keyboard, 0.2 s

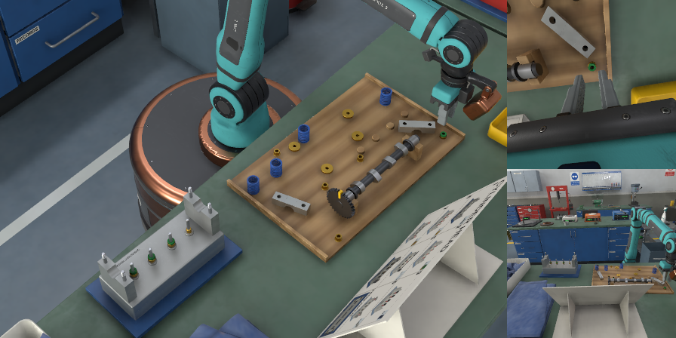R 419 1452 1374, -1 100 0, 65 1 76, 22. Camera 1533, -2 77 64, 100 2 0

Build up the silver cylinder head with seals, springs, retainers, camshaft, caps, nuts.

> f1
